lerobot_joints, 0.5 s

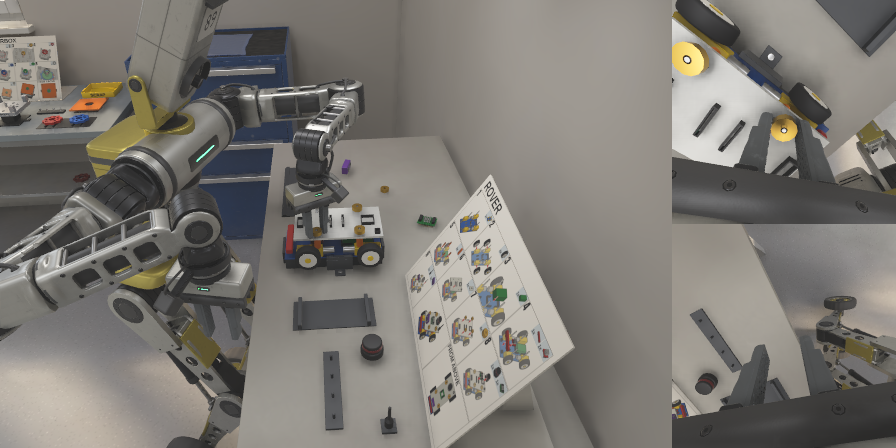R joints 143 81 -123 119 -74 104 119, 329 -360 184, 0 -1 -100, -99 -14 0, 32. L joints 94 20 -86 111 95 -94 -132, 347 16 105, 0 0 -100, -69 -72 0, 25. Torso joints 371. Base. Camera 665 -789 753, -26 76 -59, 95 30 -3
{"right_j1.pos": 143.5, "right_j2.pos": 81.0, "right_j3.pos": -123.0, "right_j4.pos": 118.9, "right_j5.pos": -73.9, "right_j6.pos": 103.9, "right_j7.pos": 119.5, "right_grip.pos": 30, "left_j1.pos": 93.5, "left_j2.pos": 19.7, "left_j3.pos": -85.9, "left_j4.pos": 111.2, "left_j5.pos": 95.1, "left_j6.pos": -93.8, "left_j7.pos": -132.0, "left_grip.pos": 23, "t1.pos": 370.7, "forward.pos": 0.0, "left.pos": 0.0, "turn_left.pos": 0.0}

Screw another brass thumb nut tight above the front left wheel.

{"right_j1.pos": 143.4, "right_j2.pos": 81.0, "right_j3.pos": -123.1, "right_j4.pos": 118.9, "right_j5.pos": -74.0, "right_j6.pos": 103.8, "right_j7.pos": 119.5, "right_grip.pos": 30, "left_j1.pos": 92.6, "left_j2.pos": 19.6, "left_j3.pos": -85.1, "left_j4.pos": 111.3, "left_j5.pos": 94.5, "left_j6.pos": -94.7, "left_j7.pos": -158.4, "left_grip.pos": 0, "t1.pos": 371.0, "forward.pos": -0.1, "left.pos": 0.0, "turn_left.pos": 0.0}
